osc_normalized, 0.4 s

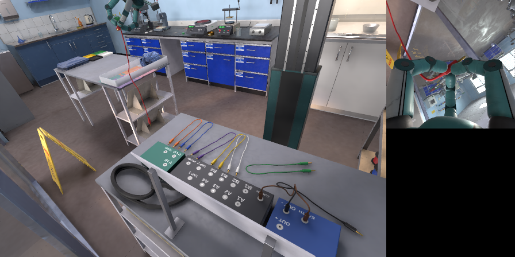R 593 -462 1402, 67 -15 -73, 74 8 66, 9, tips 0 -15 137, 8 5 134, -12 7 137. Base. Camera 1043 224 1503, -59 -54 -60, -59 79 -12

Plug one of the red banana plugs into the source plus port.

[0.131, 0.060, 0.026, 0.057, -0.081, -0.270, 1.00, 0.000, 0.008, -0.007, -0.002, -0.007, 0.001, 0.006, -0.006, 0.001, 0.000, 0.000, 0.000]
